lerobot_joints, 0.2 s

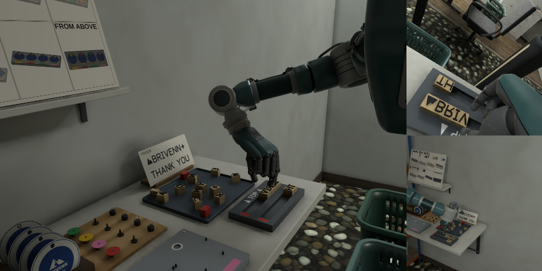R joints 36 62 -56 92 88 -107 -143, 347 -342 63, -2 -1 -100, -98 18 2, 16, tips 15 25 125, 15 69 126, 7 43 74, -10 40 66, -21 39 60. Torso joints 779. Base. Camera 87 390 412, 49 -83 -29, -87 -50 -3
{"j1.pos": 35.6, "j2.pos": 62.3, "j3.pos": -55.6, "j4.pos": 92.4, "j5.pos": 88.2, "j6.pos": -106.9, "j7.pos": -142.9, "grip.pos": 17, "thumb_x.pos": 15.1, "thumb_y.pos": 25.0, "thumb_z.pos": 124.8, "index_x.pos": 15.0, "index_y.pos": 68.9, "index_z.pos": 125.7, "middle_x.pos": 6.5, "middle_y.pos": 43.1, "middle_z.pos": 73.8, "ring_x.pos": -10.3, "ring_y.pos": 40.0, "ring_z.pos": 65.7, "little_x.pos": -21.3, "little_y.pos": 39.3, "little_z.pos": 59.9, "t1.pos": 778.9, "forward.pos": 0.0, "left.pos": 0.0, "turn_left.pos": 0.0}

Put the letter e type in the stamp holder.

{"j1.pos": 35.2, "j2.pos": 62.3, "j3.pos": -53.7, "j4.pos": 88.9, "j5.pos": 91.4, "j6.pos": -105.2, "j7.pos": -138.7, "grip.pos": 16, "thumb_x.pos": 15.3, "thumb_y.pos": 25.0, "thumb_z.pos": 124.8, "index_x.pos": 15.0, "index_y.pos": 68.5, "index_z.pos": 125.7, "middle_x.pos": 6.5, "middle_y.pos": 43.3, "middle_z.pos": 73.9, "ring_x.pos": -10.4, "ring_y.pos": 39.8, "ring_z.pos": 65.7, "little_x.pos": -21.3, "little_y.pos": 39.7, "little_z.pos": 59.1, "t1.pos": 778.9, "forward.pos": -0.1, "left.pos": 0.1, "turn_left.pos": 0.0}
